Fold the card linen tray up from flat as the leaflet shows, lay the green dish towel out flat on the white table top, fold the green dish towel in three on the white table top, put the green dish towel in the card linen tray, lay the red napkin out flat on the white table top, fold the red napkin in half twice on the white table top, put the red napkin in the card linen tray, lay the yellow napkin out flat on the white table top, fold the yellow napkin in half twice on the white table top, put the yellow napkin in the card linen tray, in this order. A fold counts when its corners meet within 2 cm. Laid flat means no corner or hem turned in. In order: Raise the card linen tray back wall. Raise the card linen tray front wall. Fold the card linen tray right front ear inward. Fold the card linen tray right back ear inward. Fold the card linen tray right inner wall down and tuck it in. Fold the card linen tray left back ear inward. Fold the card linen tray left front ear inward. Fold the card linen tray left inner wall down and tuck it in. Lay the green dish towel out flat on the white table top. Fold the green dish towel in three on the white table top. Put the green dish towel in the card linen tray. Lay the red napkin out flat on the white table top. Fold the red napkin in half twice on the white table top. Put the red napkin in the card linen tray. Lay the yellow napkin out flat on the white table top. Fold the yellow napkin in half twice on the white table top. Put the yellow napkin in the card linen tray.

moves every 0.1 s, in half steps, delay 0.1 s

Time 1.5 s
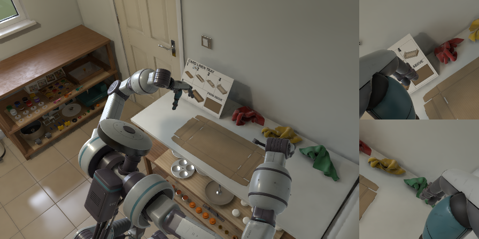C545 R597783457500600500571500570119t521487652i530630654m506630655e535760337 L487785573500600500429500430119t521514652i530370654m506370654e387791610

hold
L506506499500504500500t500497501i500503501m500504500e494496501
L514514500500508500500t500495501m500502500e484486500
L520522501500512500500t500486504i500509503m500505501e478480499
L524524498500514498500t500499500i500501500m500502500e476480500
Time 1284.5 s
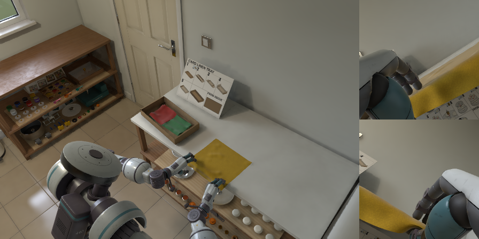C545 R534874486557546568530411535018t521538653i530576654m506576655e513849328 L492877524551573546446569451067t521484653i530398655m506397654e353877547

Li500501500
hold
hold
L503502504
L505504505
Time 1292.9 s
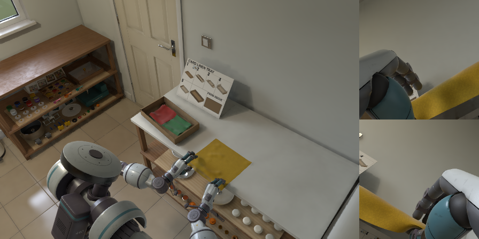C545 R534874486557546568530411535018t521538653i530576654m506576655e513849328 L497875530567541562470591472068t521486653i530398655m506398654e349881543

L491484493
L495482493
L497480494
L499480496
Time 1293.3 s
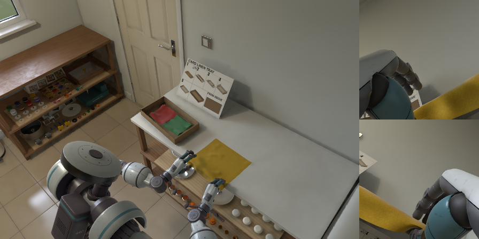C545 R534874486557546568530411535018t521538653i530576654m506576655e513849328 L495871529568541562470591473068t521486653i530398655m506398654e348880544

L500486498
hold
hold
hold
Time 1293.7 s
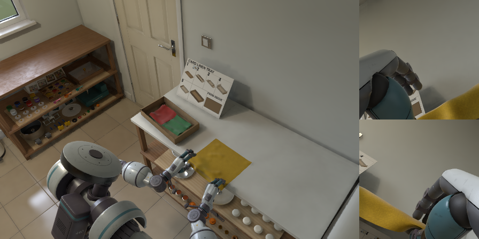C545 R534874486557546568530411535018t521538653i530576654m506576655e513849328 L495868528567541562470591472068t521486653i530398655m506398654e349879544

hold
R500500502 L502498500
R500496502 L502496500
R500492502e506490501 L502492502
R502488500498500500500 L500490502
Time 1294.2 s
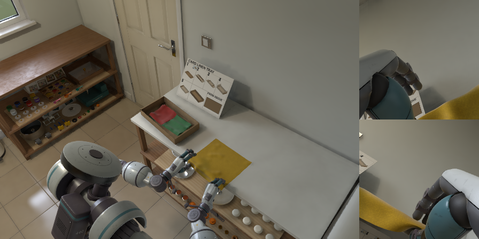C545 R534874486556546568530411536017t521538653i530576654m506575654e513849328 L495867528567541562470591472068t521486653i530398655m506398654e349879544

R502486500t500499500i500503500m500504500 L500488500
R500486500498500502500 L500488498
R500486500 L500488498
R500486500 L500488500e505492507
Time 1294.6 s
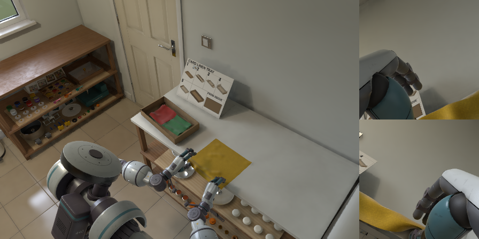C545 R535871486556548568531412537021t521537653i530578654m506578654e514846328 L495865528568541562470591472068t521486653i530398655m506398654e349879545

R500488500498500500500 L500490500
R502490500 L500490500
hold
R500498500
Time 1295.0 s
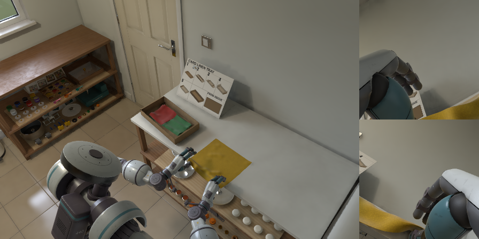C545 R535869486556548567531412537021t521537653i530579654m506579654e515845328 L495863528568541562470591472068t521486653i530398655m506398654e350878546

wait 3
Lt500498500i500501500m500502500
L500502498498500502500m500501500
L497504496497500505500t500494500i500504500m500502500
L495506497497500505500t500498500i500502500m500503500
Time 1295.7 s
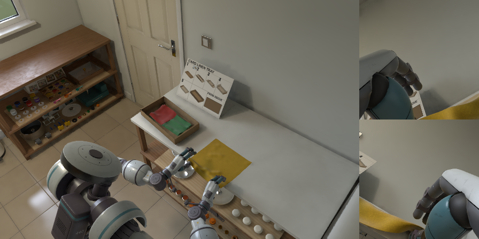C545 R535868486556548567531412537021t521537653i530579654m506579654e515845327 L495863528567542561469591472066t522485653i530399655m506399655e350878546

L495506497497500505500t500496500i500505500m500505500
L495504497497500505500t500496500i500505500m500505500
L497504496495500505500i500505500m500505500
L495504497t500495500i500506500m500505500
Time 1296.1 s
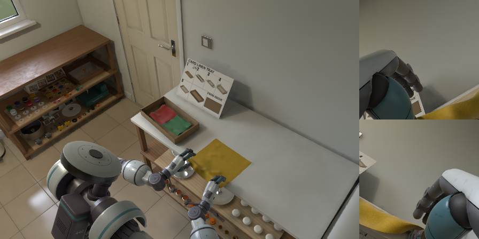C545 R535868486556548567531412537021t521537653i530579654m506579654e515845327 L494864527566546560466589470056t522480653i530404655m506404655e350878545

L495504497496500503500i500506500m500505500
L495504497497500505500t500495500i500506500m500505500
L497502496497500505500i500506500m500505500
L497502496t500496500m500505500
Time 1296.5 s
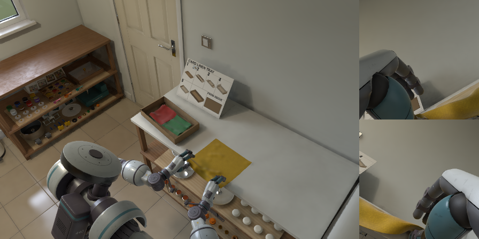C545 R535868486556548567531412537021t521537653i530579654m506579654e515845327 L493865526564549559464587467044t522475653i530411655m506410655e349878545

Lt500496500
Lt500499500i500502500m500501500
L500500500498500500500t500496499i500505499m500501499
Lt499498500i500499500m500501500
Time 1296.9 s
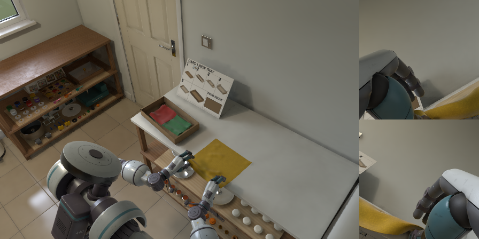C545 R535868486556548567531412537021t521537653i530579654m506579654e515845327 L493866526564550559463587467037t522472653i530415655m506414654e349878545

Li500498500
hold
hold
R500500500496500503500t500501500m500499500 L501502504498500502500t500498500i500503500m500502500
R500500500495500505500t500502500 L503504506497500505500t500497500i500502500m500501500
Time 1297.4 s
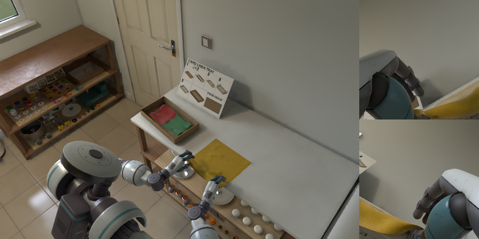C545 R535868486556548567531412537021t521537653i530579654m506579654e515845327 L493866526564550558463586466035t521470653i530414655m506415654e349878545

R500498500493500507500t501506499i500497499 L503504508497500505500t501493499i500504499m500502500
R498498500493500507500t500502500i500498500m500498500 L503506506497500505500t500497500i500503500m500503500
R498496498495500505500t500503500i500497500m500496500 L501504504495500505500t500495500i500505500m500505500e503492508
R498498498495500505500t500502501i500498501m500495500 L500504500495500505500m500505500
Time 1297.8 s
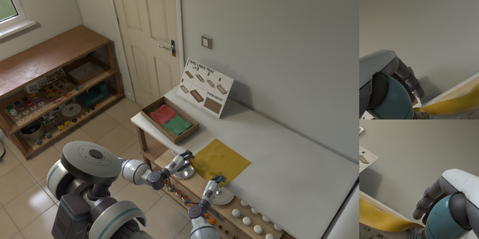C545 R535869486554554565534416541016t522541652i530577654m506578654e516843327 L493867527562553557461585464027t522465653i530418654m506417654e350878545

R500498498494500503500i500497500 L498504500495500505500t500496500i500505500m500505500
R500500498495500505500t500503500i500496500m500496500 L498506498495500505500t500496500i500505500m500505500
R498500498495500505500t500504500i500495500 L498504498497500505500t500496500i500505500m500505500
R498500498495500505500t500503499i500499500m500499500 L500502498497500505500t500496500i500505500m500505500
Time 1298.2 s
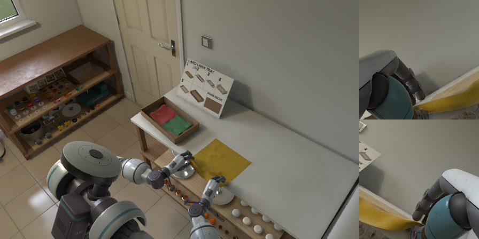C545 R534868486552558563537418544010t522543653i530574654m506572654e516841327 L493868527561558555458582461017t522461653i530424655m506424655e350877546

R498500498494500503500t499500500i501500500m500499500 L500502498497500505500t500495500i500505500m500505500
R498502500496500503500t499503500i500497500m500496500 L497502496495500505500t499495500i500505500m500505500
R498500500498500502500i500496500 L497502496t499495500i500506500m500505500
R500500500t500504500i500495500m500495500 Lt500495500i500506500m500505500
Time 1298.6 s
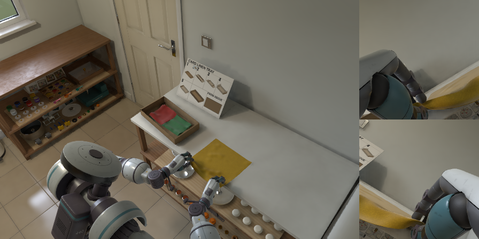C545 R534869485551561561539421547005t521545653i530572655m506570654e517840327 L492869526559561553455579459006t522456653i530430655m506430655e351877546

Rt500505500i500495500m500495500 Lt500495500i500506500m500505500
Ri500495500m500495500 Lt500495500i500507499m500506500
Rt500506500i500494500m500494500 Lt500494500m500505500
Rt500504499m500498499 Lt500493499
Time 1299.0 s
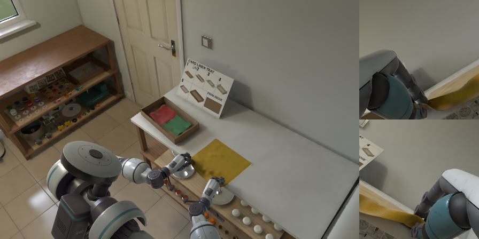C545 R534869485550561561540421547000t521547654i530568656m506565655e517840327 L492869526558562553455579458000t521453654i530434656m506436655e351877546

Rt501510497i500493498m500496498 Lt501492498i500507498m500501499
Rt501515496i499490497m500495497 Lt501488496i500509497m500503498
Rt501517495i499490496m500494497 Lt501485495i499511496m500504498
hold
hold
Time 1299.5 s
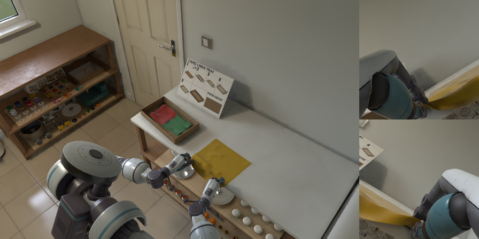C545 R534869485550561561539421547000t521546655i530566656m505565656e517840327 L492869526558562553455579458000t521452654i530436655m506439654e351877546

hold
hold
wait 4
R502494502496502503500 L501492504497502505500
R506486501493504505500 L501486508495504507500
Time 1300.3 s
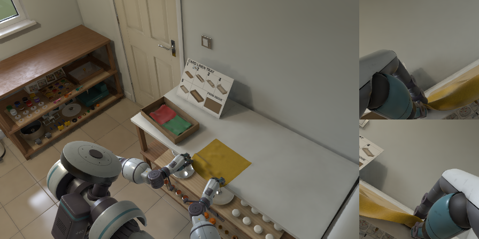C545 R534869485550562561540421547000t521547655i530567656m505565656e517840327 L492869526558562553455579458000t521451654i530436655m505439655e351877546

R507480503491504507500 L504480512493506509500
R507480505491504509500 L503480510491504509500
R507482507489504510500 L505478509491502509500e513478520
R507482507489502508500 L507478507491502509500
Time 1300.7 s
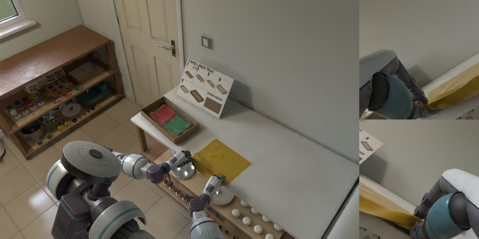C545 R535865486548568555545427550000t521547655i530567656m505565656e519838329 L493865528556568548448573455000t521451654i530436655m505439655e351874549

R509482507489500508500 L509478509492502511500
R511480508489500510500 L511478508490500512500
R514478510488500512500e519474517 L512478512490500512500
R512476512488500512500e519474519 L512478512490500512500
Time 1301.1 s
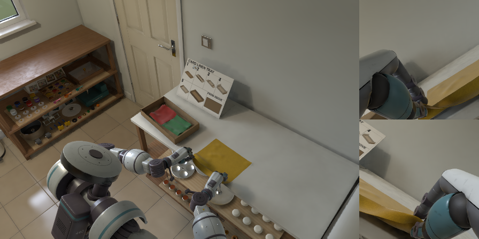C545 R537862487544575549550434556000t521547655i530567656m505565656e521835331 L495861529550575543443566451000t521451654i530435655m505439655e356870552

R514476512488500512500 L514474514488500514500
R514474514488500512500 L516472514488500514500
R517474516486500512500 L519470515488500514500
R517474518484500513500 L521472517488500514500e539468516
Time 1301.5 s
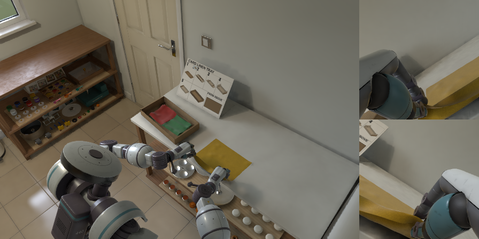C545 R540857490537583542555444561000t521547655i530567656m505565656e525830335 L497856532543583536437556447000t521451654i530435656m505439655e362865555

R519474517484500513500 L521470521486500516500
R521474517484500515500 L522470523486500516500
R523472519484500515500 L524470523486500516500
R526472522484500515500 L528472524484500517500
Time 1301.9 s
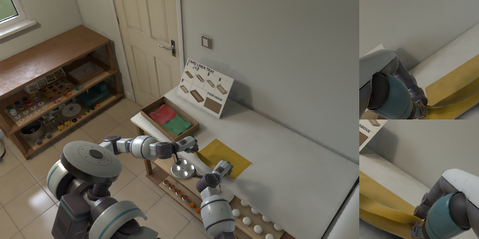C545 R543853493529590532560457567000t521547655i530567656m505565656e529827342 L501851536533590528431544442000t521450654i530435656m505439655e370859558

R528474524484500515500 L531472528484500517500
R528478526484500515500e520478550 L533474529486500516500e546462507
R531484528484500515500 L532480527486500516500e545462505
R531488528484500515500 L533486529486500516500
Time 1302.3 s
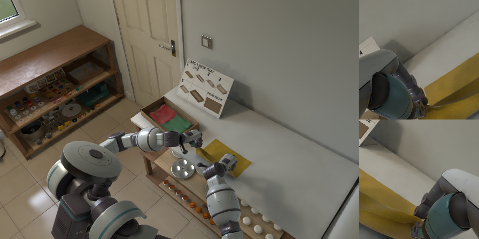C545 R549848498519596522564471571000t521547655i530567656m505565656e533823352 L507846541522596519427529438000t521450654i530435656m505439655e380852559

R531494528482500515500 L533494529484500517500
R531498528484500515500 L533498531486500516500
R529502530484500515500 L535500531486500516500
R531504528484500515500 L535504531486500516500
